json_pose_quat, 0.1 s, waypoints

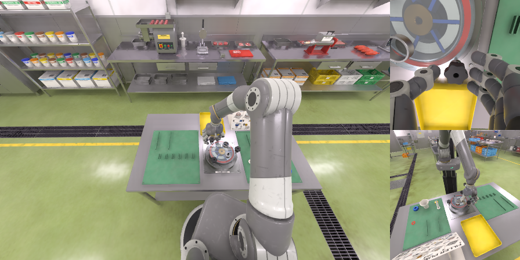R 533 287 117, 0 0 -100, -41 91 0, 50, tips 0 -38 176, 30 35 178, 0 36 178, -30 35 178. Base. Camera 8 187 910, 55 25 -80, 41 -91 0
{"arm": {"position": [0.533, 0.287, 0.117], "rotation": [0.000, 0.212, -0.977, 0.001], "gripper": 0.050, "thumb": [0.000, -0.038, 0.176], "index": [0.030, 0.035, 0.178], "middle": [0.000, 0.036, 0.178], "ring": [-0.030, 0.035, 0.178]}, "base": [0.000, 0.000, 0.000]}

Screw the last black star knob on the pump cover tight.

{"arm": {"rotation": [0.000, 0.510, -0.860, 0.002], "thumb": [0.000, -0.039, 0.176]}, "base": [0.000, 0.000, -0.001]}
